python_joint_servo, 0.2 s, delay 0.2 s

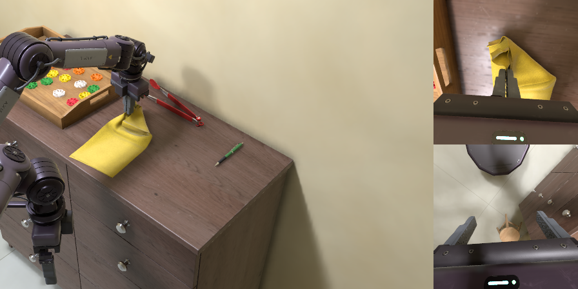R joints 150 10 -100 112 -63 54 -160, 305 44 156, 0 0 -100, 0 100 0, 110. L joints -37 146 -30 66 -18 64 -15, 458 653 55, -4 4 -100, 70 -71 -6, 2. Torso joints 562. Camera 460 -672 1079, 16 74 -65, 99 -13 9
right.servo_j([2.618, 0.177, -1.749, 1.960, -1.097, 0.946, -2.785])
right.gripper.move(0.110)
left.servo_j([-0.654, 2.556, -0.531, 1.148, -0.308, 1.124, -0.270])
left.gripper.move(0.002)
torso.move(0.562)

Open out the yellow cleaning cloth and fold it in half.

right.servo_j([2.620, 0.176, -1.750, 1.957, -1.098, 0.949, -2.788])
left.servo_j([-0.615, 2.564, -0.292, 1.034, -0.772, 1.140, -0.522])
left.gripper.move(0.000)
torso.move(0.561)
